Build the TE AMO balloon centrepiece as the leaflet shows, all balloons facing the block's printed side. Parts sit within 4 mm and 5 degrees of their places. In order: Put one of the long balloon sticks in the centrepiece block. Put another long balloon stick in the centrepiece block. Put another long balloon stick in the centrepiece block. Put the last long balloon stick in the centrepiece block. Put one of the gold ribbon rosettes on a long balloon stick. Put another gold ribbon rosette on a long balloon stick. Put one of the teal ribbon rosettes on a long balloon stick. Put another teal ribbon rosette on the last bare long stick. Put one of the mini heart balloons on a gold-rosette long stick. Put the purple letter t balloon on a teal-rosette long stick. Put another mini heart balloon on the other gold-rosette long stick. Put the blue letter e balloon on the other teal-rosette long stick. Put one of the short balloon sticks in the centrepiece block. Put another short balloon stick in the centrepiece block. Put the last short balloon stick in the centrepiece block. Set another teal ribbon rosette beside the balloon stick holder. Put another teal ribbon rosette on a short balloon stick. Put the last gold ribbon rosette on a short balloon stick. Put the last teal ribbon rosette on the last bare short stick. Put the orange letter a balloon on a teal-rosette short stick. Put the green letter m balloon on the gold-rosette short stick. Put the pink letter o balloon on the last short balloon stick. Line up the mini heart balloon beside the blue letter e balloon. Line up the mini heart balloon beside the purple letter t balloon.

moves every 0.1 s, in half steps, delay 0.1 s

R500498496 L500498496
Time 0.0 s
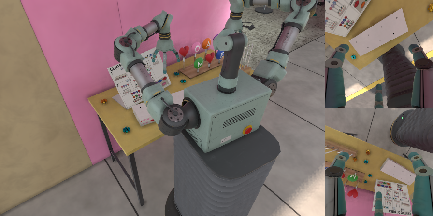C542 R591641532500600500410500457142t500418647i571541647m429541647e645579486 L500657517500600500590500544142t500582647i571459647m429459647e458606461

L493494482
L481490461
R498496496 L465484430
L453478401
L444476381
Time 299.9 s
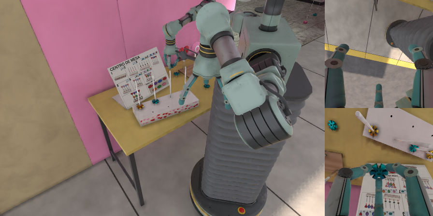C542 R509685562500600500403500475037t500474646i523513646m477513646e568609596 L530613388500600500520500598142t500582647i571459647m429459647e549584328

R474414404
R476430409500500500500
R484470435
R494506464
R501522488
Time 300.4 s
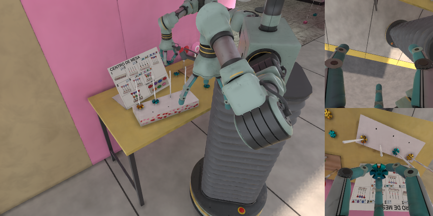C542 R503669544500600500403500475037t500474646i523513646m477513646e556599588 L530613388500600500520500598142t500582647i571459647m429459647e549584328

hold
hold
hold
R502498500
hold
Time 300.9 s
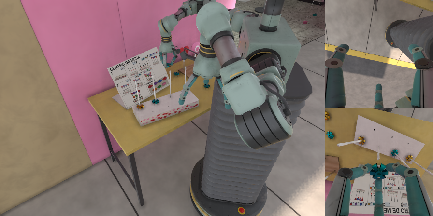C542 R503672542500600500403500475037t500474646i523513646m477513646e555601588 L531613388500600500520500598142t500582647i571459647m429459647e549584328

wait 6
R504498502
hold
hold
R510506493
R517514487
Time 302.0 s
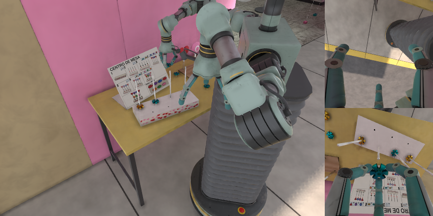C542 R503672542500600500403500475037t500474646i523513646m477513646e555601588 L530613388500600500520500598142t500582647i571459647m429459647e549584328

R525522482
R525524482
R519524487
R511524491
R508522495
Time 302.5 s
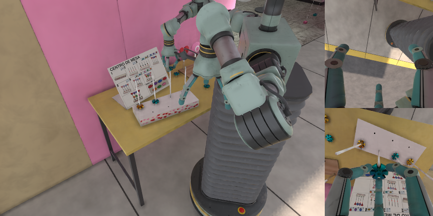C542 R506677539500600500403500475037t500474646i523513646m477513646e555603588 L531613388500600500520500598142t500582647i571459647m429459647e549584328

R506518500
R504510500m502497499
hold
hold
hold
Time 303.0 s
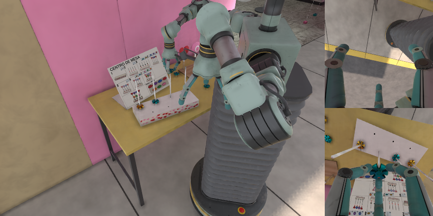C542 R507680539500600500403500475037t500474646i523513646m477513646e555605588 L530613388500600500520500598142t500582647i571459647m429459647e549584328

hold
hold
R502498502
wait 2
R504514500
R504530500
R504542502
R502542502504500500500
R500536502512500499500
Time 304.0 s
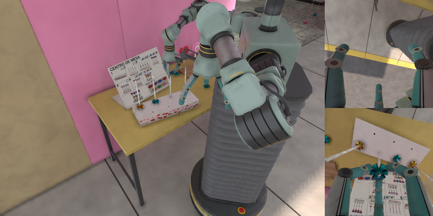C542 R507685539501600500403501475037t500474646i523513646m477513646e554607588 L531613388500600500520500598142t500582647i571459647m429459647e549584328

R500530498522500497500
R500528496534500492500
R502528494541500489500
R499528492545500489500
R500530494545500489500
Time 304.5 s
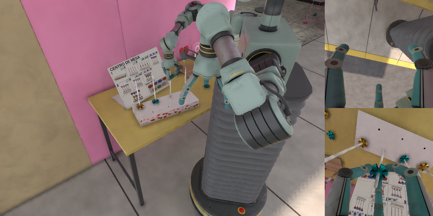C542 R507692539506598519403510476037t500474646i523513646m476513646e546609581 L531613388500600500520500598142t500582647i571459647m429459647e549584328

R500532496545500487500
R500534498545502489500t500505498m503497499
R500540500539500489500
R502550500532500492500t500504499m502498499
R502566502t500503499i499498500
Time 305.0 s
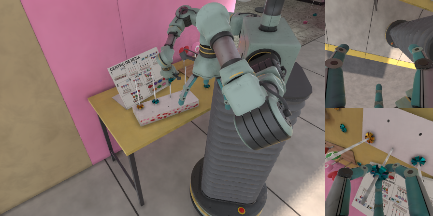C542 R506699539514587547405525482036t500475646i522512645m477513646e531609563 L530613388500600500520500598142t500582647i571459647m429459647e549584328

R502582502510500499500
R502594502
R502598502i500500501
R504592504i498500500
R504584504
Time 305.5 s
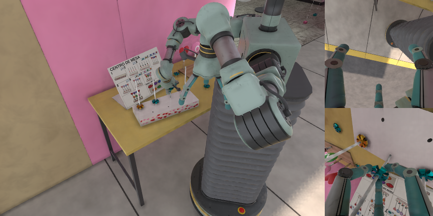C542 R506717539515584553405527484035t500475646i522511646m477513646e527622555 L530613388500600500521500598142t500582647i571459647m429459647e549584328

R504570502
R502556502
R502534502
R502516502
hold
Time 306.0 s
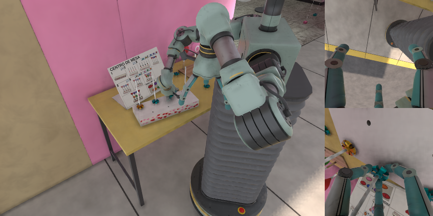C542 R507729539515584553405527484033t500475646i519511645m477513646e529633552 L530613388500600500520500598142t500582647i571459647m429459647e549584328

Ri502501501
hold
hold
Rt500501500i502501501m501498500
Rt500501500i500501500m500500501
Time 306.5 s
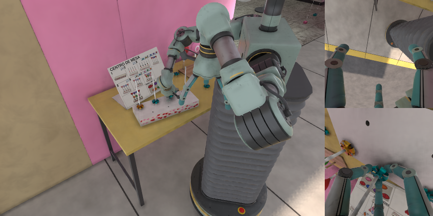C542 R506730539515584553405527483032t500475646i518510645m477513646e529634552 L530613388500600500520500598142t500582647i571459647m429459647e549584328

Rt500499500i501501500m499501500
Rt500497500i503502501m497502500
Rt500496500i505503501m496502500
Rt500491500i512507502m493504500
Rt500491500i517510502m493504500
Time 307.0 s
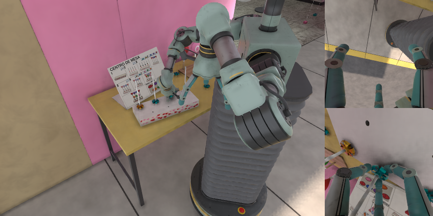C542 R506730539515584553405527484037t500471646i518510644m474515646e529634552 L530613388500600500520500598142t500582647i571459647m429459647e549584328

Rt500493500i520512503
Ri521513503
Rt500498500i522513503
R499498492i523514504
R497486480i524515504
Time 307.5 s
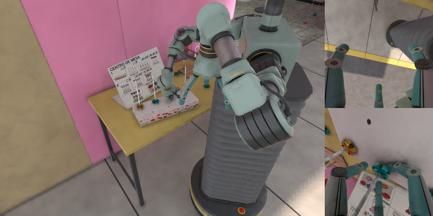C542 R506729540514584553405527484053t500462646i525514643m468519646e529634552 L531613388500600500521500598142t500582647i571459647m429459647e549584328

R494466468i525515504
R494440464i524514503
R494416464e483446489
R492398464i502501501
R494388466i487492500
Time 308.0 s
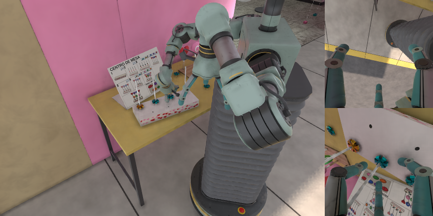C542 R504719533515584553405527484073t500462646i550529647m467519646e526628550 L530613388500600500520500598142t500582647i571459647m429459647e549584328

R498380468498500500500i484491499
R500372472496502500500i487492499
R504366476494502500500
R505362486492504503500
R506360498490504503500
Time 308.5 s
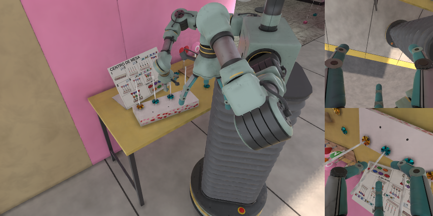C542 R504695527514585550405526483060t500462646i534519647m467519646e524609549 L530613388500600500520500598142t500582647i571459647m429459647e549584328

R509364517486506505500t500499500i500501500m499501500e535402546
R515372541484506505500i501501500e553414571
R521394571480508505500t500497500i502502500m497502500e573436599
R524426599480508507500i502501500e586468617
R528462620478508507500t500496500i503502500m496502500e599504630
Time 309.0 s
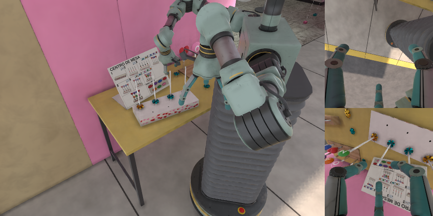C542 R506668535512591539403519485064t500460646i535520647m465520646e537587566 L530613388500600500521500598142t500582647i571459647m429459647e549584328

R531492632480506507500
R533514634482506507500t500497500i503501500m497502500
R535528634484506507500
R537534630484506507500t500497500i503501500m498501500
R539532630484506505500
